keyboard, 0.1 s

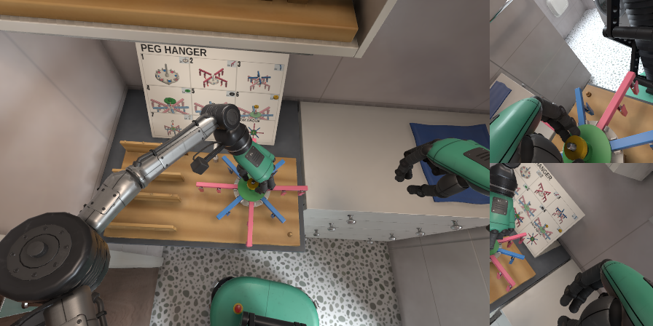R 314 387 138, 0 100 -1, -33 0 94, 10, tips 15 34 124, 24 59 125, 7 59 125, -10 40 66, -21 39 59. L 52 598 203, -2 100 -1, -85 -1 52, 26, tips 13 -28 124, 24 -69 126, 7 -69 125, -10 -42 56, -22 -41 51. Base. Camera 747, 5 92 40, 100 -6 0

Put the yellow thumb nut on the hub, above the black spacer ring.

R> x1 L> q11 z4 index 0 -2 0 middle 0 -1 0
